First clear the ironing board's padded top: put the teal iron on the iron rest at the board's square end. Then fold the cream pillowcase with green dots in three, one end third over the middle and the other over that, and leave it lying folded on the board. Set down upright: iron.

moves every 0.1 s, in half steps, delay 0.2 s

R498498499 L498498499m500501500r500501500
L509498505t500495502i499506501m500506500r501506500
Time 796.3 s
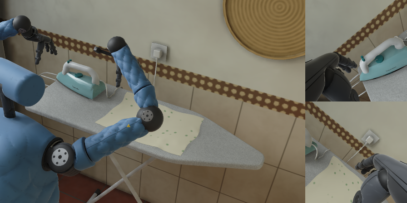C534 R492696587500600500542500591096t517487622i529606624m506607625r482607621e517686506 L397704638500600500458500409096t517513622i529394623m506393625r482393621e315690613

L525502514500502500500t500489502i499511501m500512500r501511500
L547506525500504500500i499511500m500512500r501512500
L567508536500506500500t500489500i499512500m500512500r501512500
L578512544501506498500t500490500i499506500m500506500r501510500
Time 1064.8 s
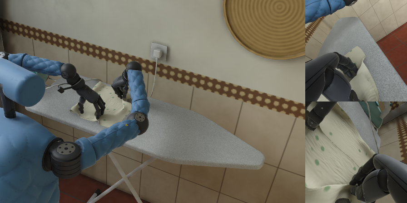C534 R489752637526594522414512549000t515543622i524555626m506548623r487548621e507723545 L453754601501600504403500526067t516496624i527412625m506411624r484416621e354704618

R500492497t502494502m500506502r499506500 L497464500i500499500r500501500
R500488497t502490502i500504499m500510502r499508500 L497458500t500504499i501494500m500495500r499490500
R500486497t501491501i500503498m500508501r500503500 L499458502
R500488497t501491500i500505498m500511501r499506500 L497470503500498500500
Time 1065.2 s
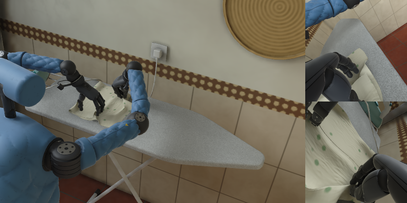C534 R489751637526594522414512549001t517538623i524558625m506554624r487556621e507722545 L453749601501600504403500526069t517497624i527412625m506411624r484416621e353703618

Rt500492500i501509499m500514500r499508500 L499486502
R498496496i501507501m500508500
Ri500503501m500501500
Rm500497500r500502500
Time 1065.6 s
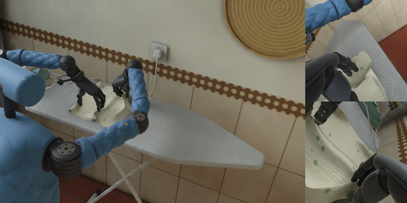C534 R489749637526594522414512549023t517528624i525566624m506569625r486564621e507722545 L453745602501600504403500525077t517500623i528407625m506406624r483406621e353700617

hold
hold
hold
hold
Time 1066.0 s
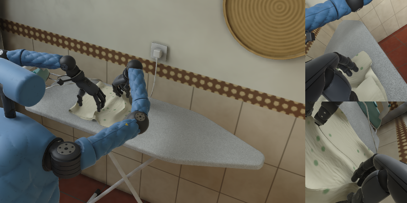C534 R489749637526594522414512549025t517526624i525567624m506567625r486567621e507722545 L453745602501600504403500525077t517500623i528407625m506406624r483406621e353701617

hold
R498494499 L498496499500498500500t500499500m500501500
R500480497502498504500t500498500i500502500m500502500r500502500 L502488504500492500500i500499500r500504500
R502464494503496508500 L502480510500486500500t500493501i500502500m500502500
R508462494504496511500 L504478511500482500500t500497500i500501500m500502500r500501500
R512466492505496512500 L505480512500480500500t501500500m500501500r500501500
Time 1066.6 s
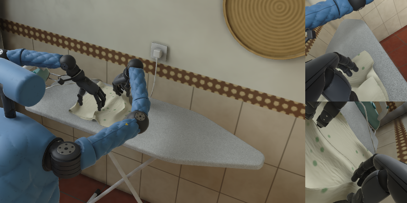C534 R490747637524594523413510548027t517525624i525568624m506568625r485568621e507721545 L453743603501600504402500521076t517499623i528406625m506407624r483408621e353700617

R519476487504496514500 L508484515501478498500t500496500i500502500m500502500
R527482484504496514500 L510488513501476498500t500499500i500501500m500502500r500502500
R537484479505496515500 L512490513500476500500t500499500m500501500
R546486471506494518500t500499500i500501500m500501500r500501500 L514492512500476500500t500493500i500504500m500503500r500502500
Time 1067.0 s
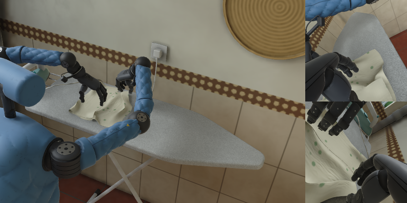C534 R493741635513595526411500545028t517524624i526569624m506569625r485569621e508720544 L455740606500600504400500505069t517495624i528409625m506409624r484410621e354696616

R556492466506494521500 L516492512500476500500t500500499i500503500m500502500e519484487
R556494466506494518500 L516494512500476500500t500495500i500503500m500503500e522486487
R535494478504496511500 L509494508501484498500t500503500i500501500m500501500e515492492
R511498491 L502498501t500503500
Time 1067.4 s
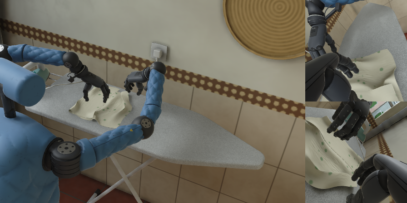C534 R504739629499595531410485541030t517524624i526570624m506570625r485570621e512723539 L459739609499600503401500487064t517492623i527412625m506412624r484411621e357692613

Lm500499500
hold
L497496497
hold
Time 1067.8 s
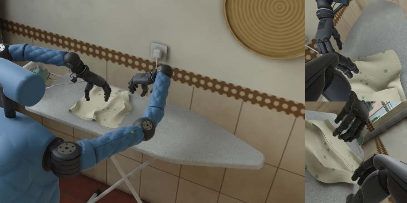C534 R507739627495595532410482540030t517523624i526570624m506570625r485570621e513723537 L460739610499600504402500482065t517494623i527412625m506412624r484412621e358690612

hold
L496498499
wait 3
R508502507505500507500t500503499m500499500r500498500 L518498497503510500500t500494500i500504500m500505500r500505500
R519506514511500512500t500508498i500497499m500498499 L538500496507520498500
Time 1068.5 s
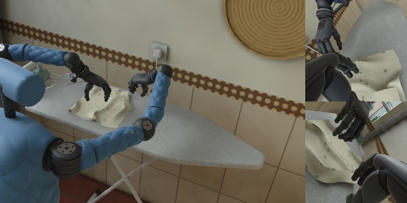C534 R507739627495595532410482540030t517523624i526570624m506570625r485570621e513723537 L460739610500600504402500482066t517494623i527412625m506412624r484412621e358690612

R523510517511500515500t500502500i500500501m500499500 L546504495508524497500i500504500m500505500r500505500
R518506516510500513500t500506499i500498500m500498500 L546502495508522497500t500496500i500504500m500504500r500504500
R512504510509500511500t501510498i500495499m500497499 L544504495508520497500t500499500i500500499m500501500r500503500
R510504506509500508500t500498501i500499500m500501500 L542506497508520497500t500495500i500502500m500501500r500504500
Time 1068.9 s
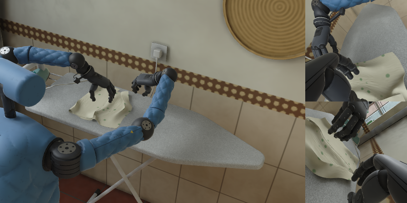C534 R510740630488592537412473539024t517528623i525569624m506569624r485568621e512724540 L467739610501600508400502494056t517489623i527416625m506417625r484416621e364694611

R507504504506500505500t500494501m500500501 L544508498508520497500t500499500i500502500m500502500r500502500
R503502503503500505500i500501501m500499501r500498500 L545512499508518497500t500498500m500501500r500504500
R500498503t500498500 L544516501507518495500t500494500i500505500m500503500r500504500
R500498500503500503500m500499500 L541518501505516497500t500496500m500505500r500505500
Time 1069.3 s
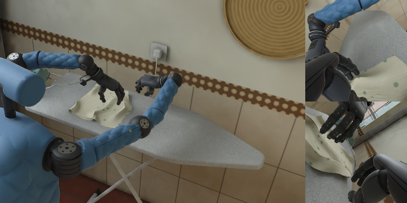C534 R514742633482589543414465537022t517529623i525567625m506568624r486568621e509724542 L477741609505599513401503510050t517486623i527419625m506419625r485421621e374699608

R498498499i500499500 L531520500504512498500t500496500i500505500m500505500
L521520497504508498500t500497500i500505500m500505500r500503500
R494496498 L508520499i500502500m500501500
L501520498t500492499i500504500m500502500
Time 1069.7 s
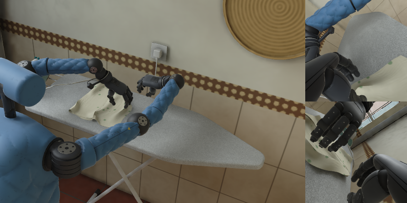C534 R515742634479587544415462536023t517527623i525567625m506566625r486566621e507723545 L487746610508598516402504522041t517482624i526424625m506424625r485426621e383706604

L496522499t500499500i500501500m500501500
L496522499t500495499i500504499m500503499
L496516499t500502500i500499500m500501500
L497510497i500499500
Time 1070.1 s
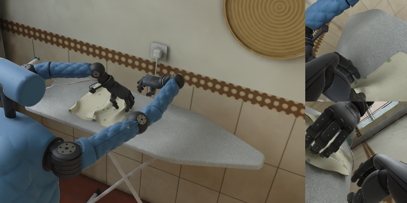C534 R515742635480587544415462536023t517527623i525566625m506567625r486566621e507722546 L489751610509598517403505523032t517476623i526428625m506427625r485427621e385709604

Lt500503501
hold
Lt500498500i500502500m500503500r500503500
Li500501500m500501500r501506500
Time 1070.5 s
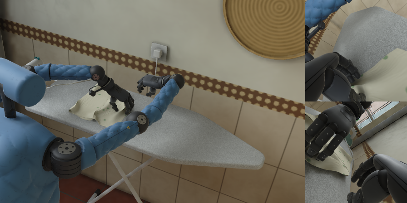C534 R515742635480587544415462536023t517527623i525566625m506566625r486566621e507722546 L489754610509598517403505523034t517478623i526428624m506427624r485427621e385711604

Lt500492499i500504500m500502500
Lt501487497i499507499m500503499r500504500
Lt500501500i500501500m500501500r500500499
Lm500501500r500497500
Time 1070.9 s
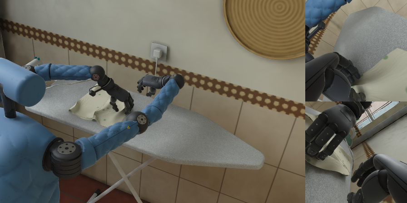C534 R515742635480587544415462536023t517527623i525566625m506567625r486566621e507722546 L489754610509598517403505523029t517475623i526430624m506429624r486432621e385711604

Lt499504502i500500501m500502501r500501500
Lt500500501i500501500m500500501r500504500
Lt501493498i500504499m500502499
Lt500497500i500502500m500502500r500502500
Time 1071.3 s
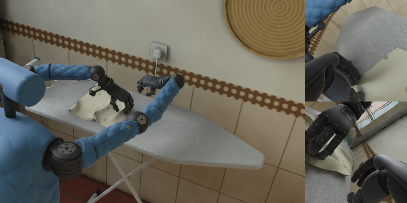C534 R515742635480587544415462536023t517527623i525566625m506566625r486566621e507722546 L489754610509598517403505523026t517474623i525432625m506431625r486432621e385711604

Lm500503500r500501500
Li500499500m500501500r500502500
Lt500494498i500504499m500502499r500504500
Lt500499500i500501500m500501500r500501500
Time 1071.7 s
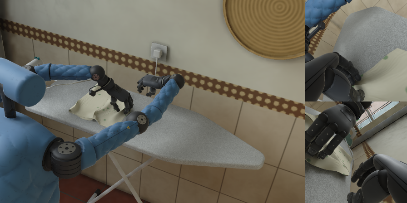C534 R515742635480587544415462536023t517527623i525566625m506566625r486566621e507722546 L489754610509598517403505523020t517470623i525434625m506434625r486436621e385711604

Lt501494499i500503500m500502500r500502500
Lt501490497i500505498m500503499
Lt501487496i499508498m500505499r500502500
Lt501490497m500504499r500502500
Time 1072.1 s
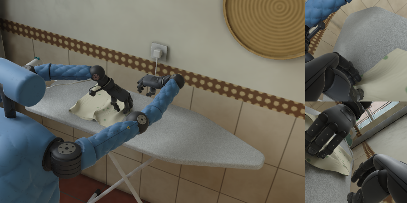C534 R515742635480587544415462536023t517527623i525566625m506566625r486566621e507722546 L489754610509598517403505523015t517467623i525436624m506435624r486439621e385711604

hold
L497496497i500504499m500502499r500502500
L497494497t500495498m500503499r500502500
hold
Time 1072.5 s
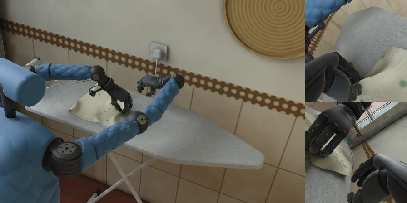C534 R515742635480587544415462536023t517527623i525566625m506567625r486566621e507722546 L489754610509598517403505523000t518458620i525442623m506440623r486441621e385711604

L496496499m500502500
Lt501494498r500501500
Li500505499
Lm500502499
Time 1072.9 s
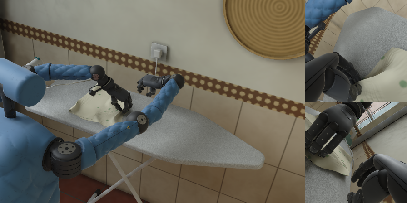C534 R515742635480587544415462536023t517527623i525566625m506567625r486566621e507722546 L489753610509598517403505523000t517458620i525442623m506441623r487443621e385711604

Lr500501500
L497494497t501493498i500505498m500503499
L494490498
L493482496i500506498r500501500
L493476496
L493472496
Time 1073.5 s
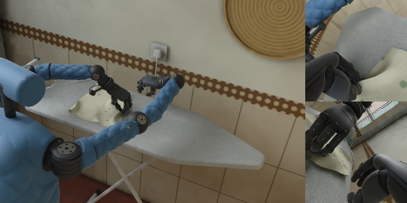C534 R515742635480587544415462536023t517527623i525566625m506567625r486566621e507722546 L488753610509598517403505523000t517457621i525442624m506441623r487444621e384710604

L493468496
L491462495
L491462495
L493476496
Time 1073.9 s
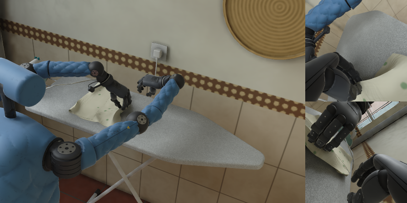C534 R515742635480587544415462536023t517527623i525566625m506566625r486566621e507722546 L488748609509598517403505523000t517458621i525442624m506441624r487445621e384708604

L496490499
hold
hold
hold
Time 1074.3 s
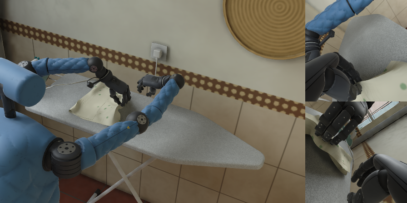C534 R515742634480587544415462536023t517527623i525566625m506567625r486566621e507722546 L487743609509598517403505523000t517458621i525442624m506441624r487445621e383705604

hold
R475498502499496507500t500495501i500505500m500505500r500505500
R458500506497492513500
R461500503498492509500t500496500
R480498496e476486519
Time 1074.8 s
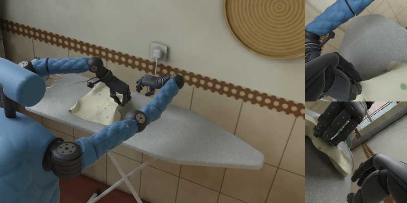C534 R512743636475587543416459534028t517525624i525569625m506569625r485569621e505721547 L487743609509598517403505523000t517458621i525442624m506441624r487445621e383705604

Le503498497
R491496492500500500500
hold
hold
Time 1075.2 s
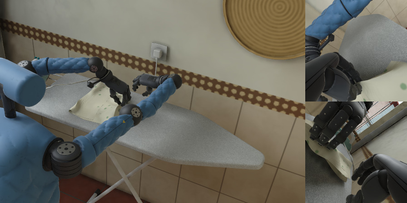C534 R509743636472586542416457532033t517522624i526571625m506571625r485571621e500718552 L487743609509598517403505523000t517458621i525442624m506441624r487445621e383705604

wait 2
R476500500500500500500
R459502504500500503500
R454504505499498504500
R454504505e503516500
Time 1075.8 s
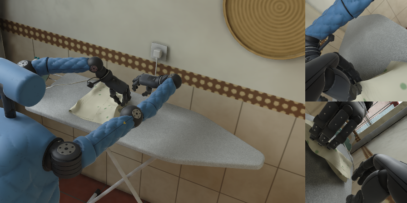C534 R508743637472586542416457532033t517522623i526571625m506571625r485571621e501720551 L487743609509598517403505523000t517458621i525442624m506441624r487445621e383704604

R455504506500496503500e495512503
R463508503500496506500e491514508
R466512503499496507500e487512510
R472514499498496506500e485510508
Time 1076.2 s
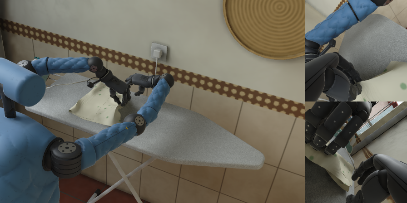C534 R499744639469586541416455531033t517522623i526571625m506571625r485571621e504727548 L487743609509598517403505523000t517458621i525442624m506441624r487445621e383704604

R476514498500496506500e485512511
R480518496500496506500
R487516494498496506500
hold
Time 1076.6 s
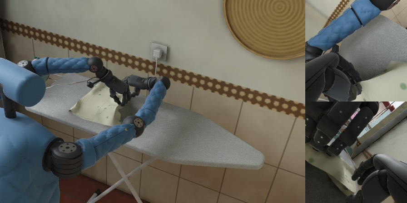C534 R493748640464585539418451529033t517522623i526571625m506571625r485571621e503730549 L487743609509598517403505523000t517458621i525442624m506441624r487445621e383705604

R494498495
R494496495
hold
hold
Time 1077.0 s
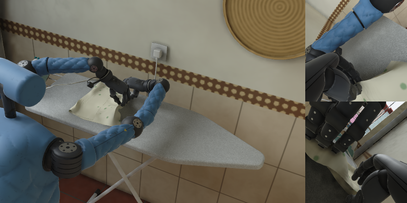C534 R492750640461584538419449528033t517522623i526571625m506571625r485571621e502732550 L487743609509598517403505523000t517458621i525442624m506441624r487445621e383705604

R485496495
R477494496
R475494495
R477494496t500502500i500498500m500498500r500498500
